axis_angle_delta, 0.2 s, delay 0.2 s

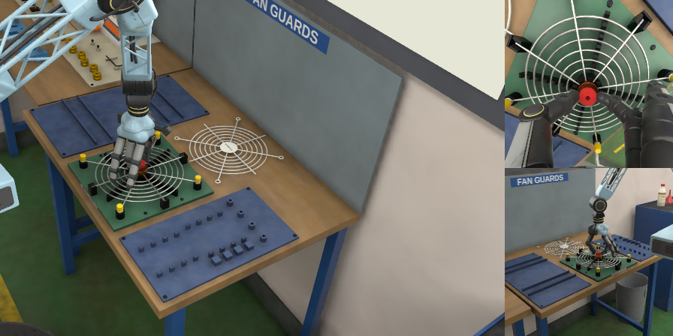R 591 36 69, -1 -2 -100, -89 -45 2, 28, tips 0 -29 175, 30 107 171, 0 23 177, -30 95 176. Camera -143 -1101 1164, 57 53 -63, 74 -67 11

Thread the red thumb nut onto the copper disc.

position: -0.1 0.1 -0.3; rotation: 0.00 0.00 -1.00 33.5; gripper: 1.3; thumb: 0.0 1.1 -0.3; index: 0.0 0.1 0.0; middle: 0.0 -1.6 -0.6; ring: 0.0 0.0 0.0
